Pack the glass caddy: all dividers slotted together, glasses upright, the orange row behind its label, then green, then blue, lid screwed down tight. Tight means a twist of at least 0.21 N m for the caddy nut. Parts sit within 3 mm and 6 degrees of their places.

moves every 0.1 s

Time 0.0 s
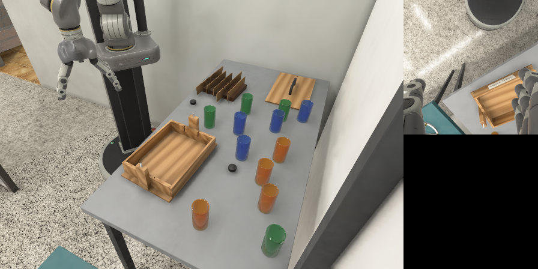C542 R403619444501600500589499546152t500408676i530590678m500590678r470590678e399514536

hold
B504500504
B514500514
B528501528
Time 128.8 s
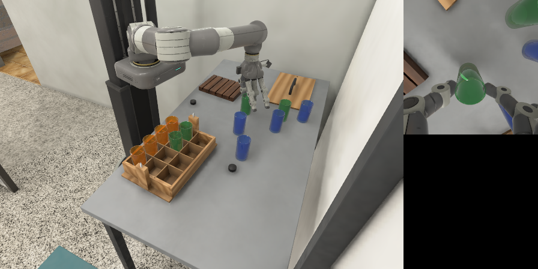C542 R552665502502600492534492406043t500465675i530616663m500532677r470614666e478581442

R495487494i500492505m500465487r500495503
R489475489t500524492i500492505r500499501
R479467481t500523493i500492505m500466488e468482493
R471465475e457483491
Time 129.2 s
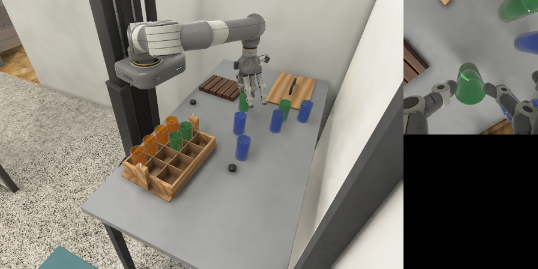C542 R548655498503600492534492406043t500465675i530607670m500532677r470606672e469575441

R468466471i500493504r500502498
R468466470i500493504
R467467470i500493504m500467488e449483498
R466469468t500522493i500494503e449487500
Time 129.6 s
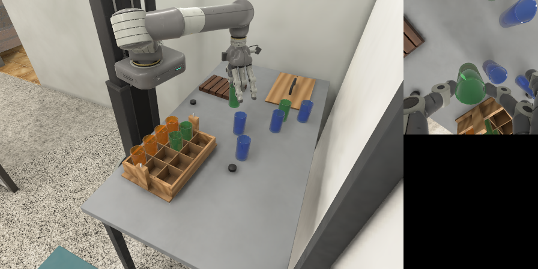C542 R533640485503600492534492406043t500465675i530598674m500532677r470602674e447568438

R466472465e449488503
R467475463e449489507
R466479463e450491509
R464482463e450494511
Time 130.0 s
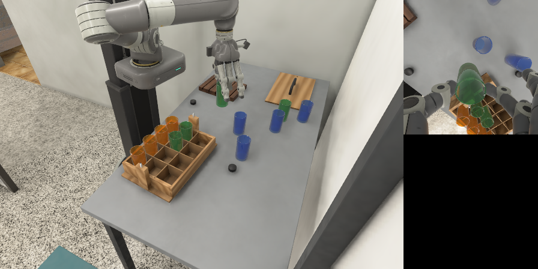C542 R520630471503600492534492406043t500465675i530595676m500532677r470602674e423564440

R463487462e451496513
R462492461e453499515
R462496460e456501516
R462499458e459502517
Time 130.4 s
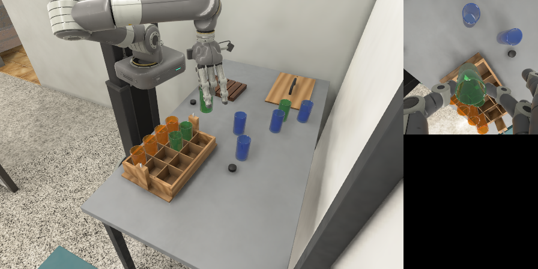C542 R502625452503600493534492406043t500465675i530595676m500532677r470602674e402564446

R461499459e462501519
R460497460e465500521
R460496462e469499521
R460497462e473498521
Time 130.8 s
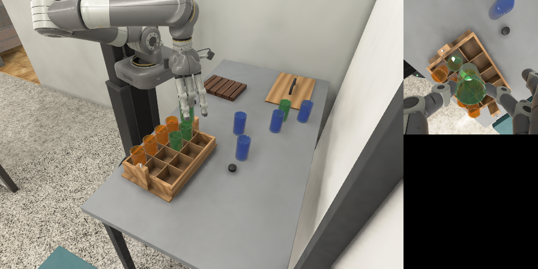C542 R484625434503600493534492406043t500465675i530595676m500532677r470602674e385565455

R461499461e477499518
R464503462e482501514
R472517470e487508507
R482532481e490516500
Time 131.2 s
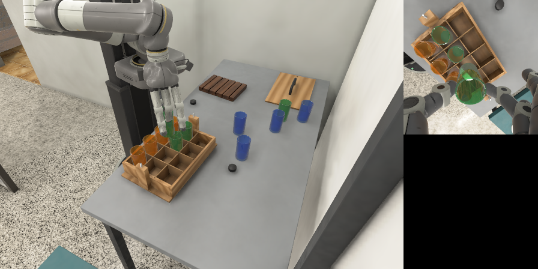C542 R469628418503600493534492406043t500465675i530595676m500532677r470602674e376567461

R491541492e492521496
R496544499e495522494
R500536502e497519494
R502525502
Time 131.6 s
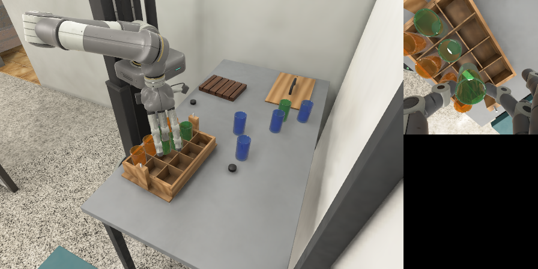C542 R466645416502600493534492406043t500465675i530595676m500532677r470602674e373576459

R501512502
hold
hold
hold
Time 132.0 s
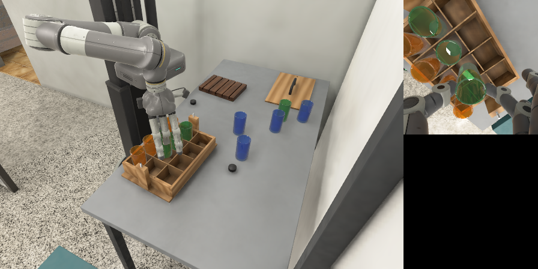C542 R466648417502600492534492406043t500465675i530595676m500532677r470602674e373578459

R500512501
R500523501
R499526501
R499523501e498514497
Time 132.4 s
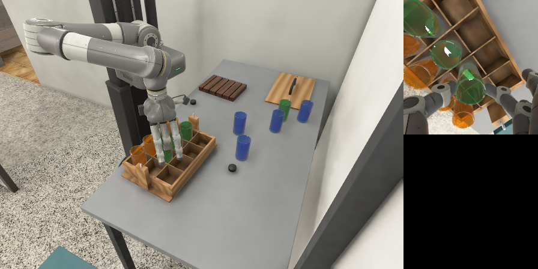C542 R466657417502600493534492406043t500465675i530595676m500532677r470602674e373581458

R500518500e498514497
R501513500
hold
R500501501
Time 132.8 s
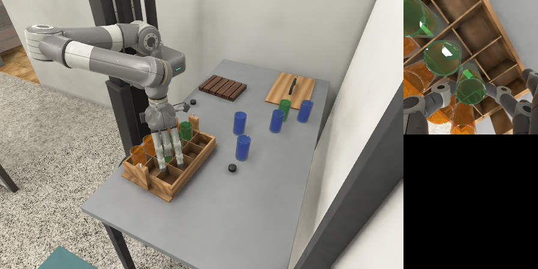C542 R466663417502600492534492406043t500465675i530595676m500532677r470602674e373585456

hold
hold
R500500500t500517495m500475492r500505497
R501500500t500506499m500491498r500502499
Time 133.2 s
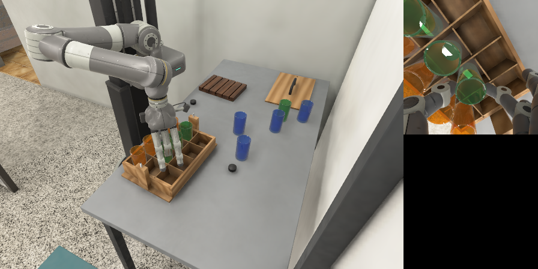C542 R466663417502600492534492406043t500465675i530595676m500532677r470602674e372585456

Rt500499500m500501500r500501500
Rt500498500m500502500r500499500
R500501500t500497500m500502500
Rt500496500m500503500r500497502
